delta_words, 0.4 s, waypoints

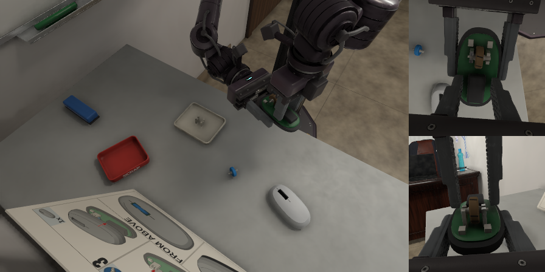R 163 465 348, 58 0 -81, -81 0 -58, 57. L 171 433 338, 0 100 0, 81 0 58, 34. Camera 595, -1 85 53, 100 1 0

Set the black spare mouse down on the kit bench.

R right 0 close 10 L left 1 down 7
